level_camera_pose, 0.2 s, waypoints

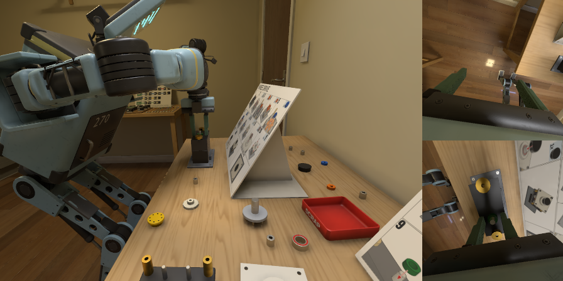R -49 186 688, 0 100 0, 100 0 -6, 35. L -63 49 1125, 0 100 0, -5 0 -100, 110. Base. Camera 297, -1 30 95, 100 5 0
R488546422500600500600500494035 L484512531500600500495500400110 B500500500

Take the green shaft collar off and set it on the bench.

R488546422500600500600500494031
